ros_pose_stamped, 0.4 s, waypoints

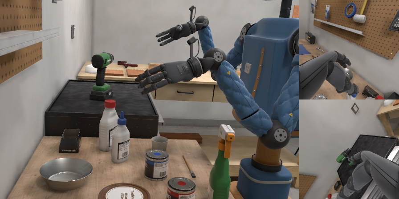R 420 -367 411, 56 81 -18, 70 -58 -43, 96, tips 17 -13 122, 29 106 124, 6 107 125, -18 107 121. L 577 251 288, 72 -42 -55, -56 -82 -11, 68, tips 17 -5 125, 27 -88 125, 6 -91 125, -17 -93 121. Camera 688 1230 479, -12 -96 -25, -99 11 7
right_pose: {position: {x: 0.4197, y: -0.3666, z: 0.4105}, orientation: {x: -0.744, y: -0.197, z: -0.485, w: 0.416}}
right_gripper: {position: 0.0960}
right_thumb: {thumb_x: 0.0168, thumb_y: -0.0127, thumb_z: 0.1219}
right_index: {index_x: 0.0291, index_y: 0.1059, index_z: 0.1235}
right_middle: {middle_x: 0.0056, middle_y: 0.1070, middle_z: 0.1246}
right_ring: {ring_x: -0.0180, ring_y: 0.1068, ring_z: 0.1211}
left_pose: {position: {x: 0.5767, y: 0.2511, z: 0.2877}, orientation: {x: 0.832, y: -0.286, z: 0.467, w: 0.092}}
left_gripper: {position: 0.0678}
left_thumb: {thumb_x: 0.0171, thumb_y: -0.0052, thumb_z: 0.1246}
left_index: {index_x: 0.0273, index_y: -0.0883, index_z: 0.1253}
left_middle: {middle_x: 0.0056, middle_y: -0.0908, middle_z: 0.1246}
left_ring: {ring_x: -0.0167, ring_y: -0.0925, ring_z: 0.1210}

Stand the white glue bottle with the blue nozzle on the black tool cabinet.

right_pose: {position: {x: 0.4197, y: -0.3667, z: 0.4104}, orientation: {x: -0.743, y: -0.198, z: -0.485, w: 0.416}}
left_pose: {position: {x: 0.6080, y: 0.2399, z: 0.2238}, orientation: {x: 0.928, y: -0.249, z: 0.267, w: 0.071}}
left_gripper: {position: 0.0736}
left_thumb: {thumb_x: 0.0171, thumb_y: -0.0018, thumb_z: 0.1232}
left_index: {index_x: 0.0275, index_y: -0.0921, index_z: 0.1249}
left_middle: {middle_x: 0.0056, middle_y: -0.0914, middle_z: 0.1246}
left_ring: {ring_x: -0.0170, ring_y: -0.0923, ring_z: 0.1210}
